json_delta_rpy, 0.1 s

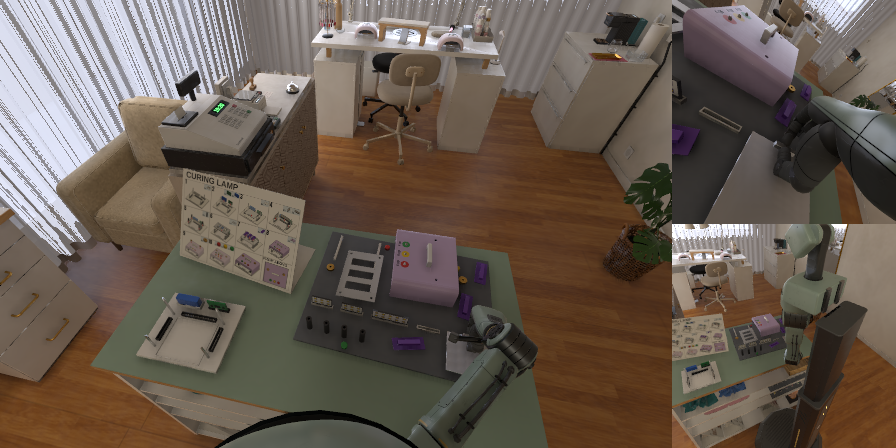R 435 -438 24, 0 1 -100, 86 -50 0, 0, tips 22 45 128, 25 67 131, 8 54 77, -14 52 67. Base. Camera 110 -13 875, 69 -11 -72, -16 -99 0

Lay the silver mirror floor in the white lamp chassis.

{}
